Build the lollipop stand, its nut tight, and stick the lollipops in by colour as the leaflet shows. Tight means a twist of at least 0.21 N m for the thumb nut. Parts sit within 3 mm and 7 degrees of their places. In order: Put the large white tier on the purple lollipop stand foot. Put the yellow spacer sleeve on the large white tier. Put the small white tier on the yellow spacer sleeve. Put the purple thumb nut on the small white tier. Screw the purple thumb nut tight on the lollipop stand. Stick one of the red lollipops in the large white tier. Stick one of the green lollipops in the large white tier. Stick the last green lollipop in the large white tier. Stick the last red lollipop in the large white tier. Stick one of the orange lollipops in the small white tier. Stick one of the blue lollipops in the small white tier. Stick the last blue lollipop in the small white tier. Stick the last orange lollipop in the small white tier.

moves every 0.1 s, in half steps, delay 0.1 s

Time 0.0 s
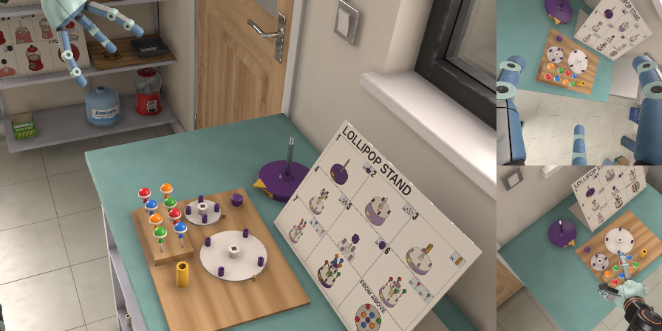C538 R439621496567573488519468407142t500418647i571541647m429541647e326562454

hold
R500494500
R500480500e500482500
R500464500e500464500
R502452502e500454500
R502448502500500500500e498454500
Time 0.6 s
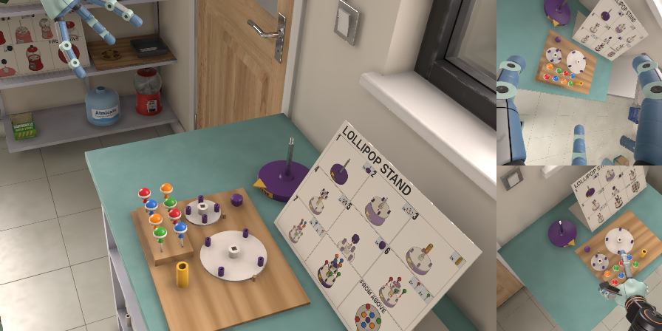C538 R439613496567573488519468407142t500418647i571541647m429541647e326556454

R502450500e498454500
R500454500e500454500
R500460500e500454500
R502462500500500500500e500454500
R502466500e500454502
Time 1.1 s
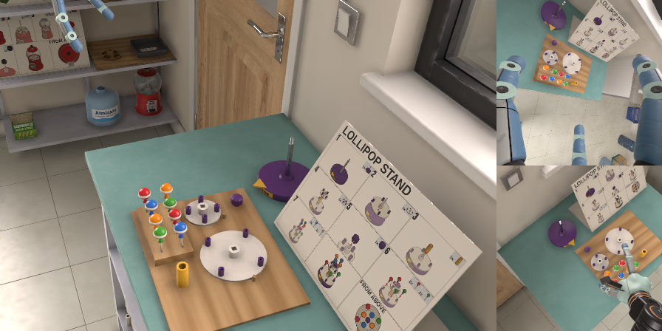C538 R439600496568573489519468407142t500418647i571541647m429541647e326543454

R500482500e503456504
R498500500
R498506500500500502500
hold
hold
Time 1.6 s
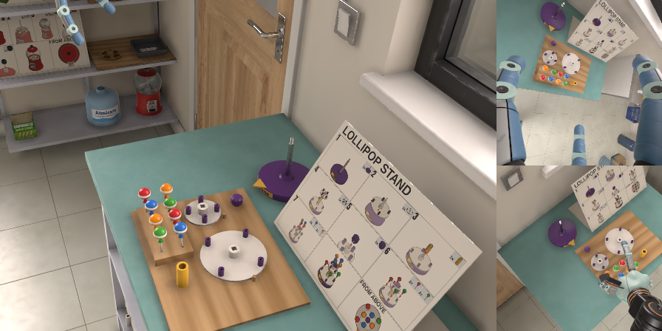C538 R439599496567573488519468407142t500418647i571541647m429541647e326538454

hold
B501500500
B507498500
B519496500
B532493500
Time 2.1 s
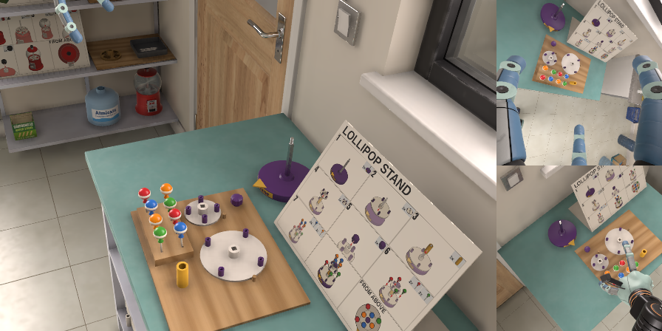C538 R441598496567573489519468407142t500418647i571541647m429541647e330538455

B544490500
B553488500
B558487500
B559487500
B558487500
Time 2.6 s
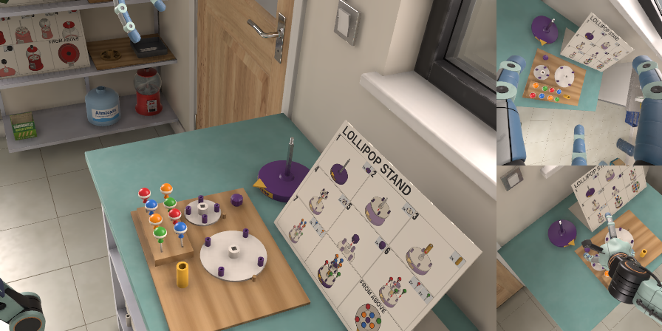C538 R471598502567573489519468407142t500418647i571541647m429541647e359538460

B553488500
B546489500
B536492500
B524495500
B510498500
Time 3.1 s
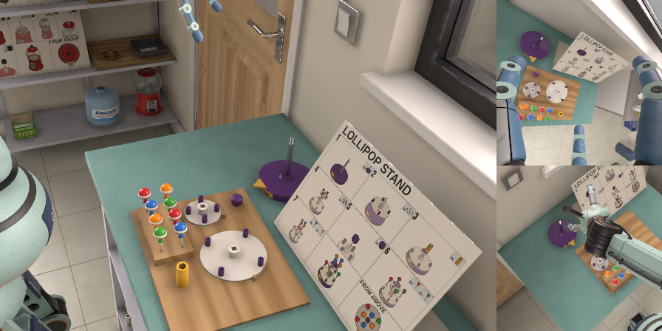C538 R496599506567574489519468407142t500418647i571541647m429541647e382538464

hold
hold
hold
hold
hold
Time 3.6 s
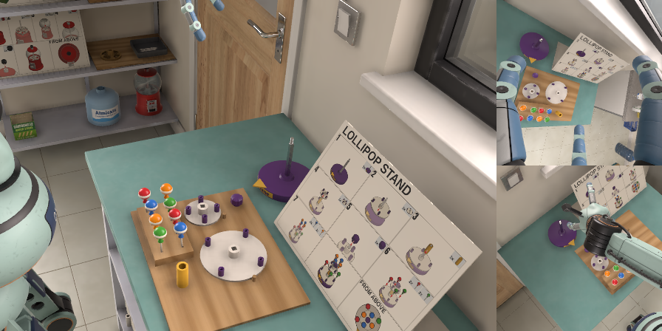C538 R495598506567573489519468407142t500418647i571541647m429541647e382538464

hold
hold
R506514497497498505500t500509500i492495500m508495500
R515534492495498509500t500512500i490494500m510494500
R524552488492496515500t500511500i491495500m509495500
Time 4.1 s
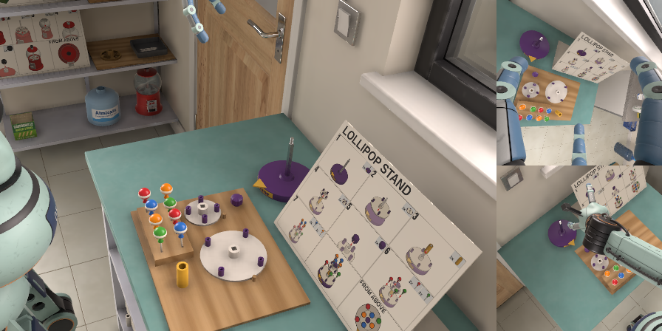C538 R496602505565575488521467408131t500426647i564536647m436536647e384538465

R528568484491494520500t500508499i491495499m509495499
R533584475489492524500t500506500i491495500m509495500
R534598469490490528500t500505500i491495500m509495500
R535606462490490530500t500506500i490494500m510494500
R534608456492490529500t500507500i490494500m510494500
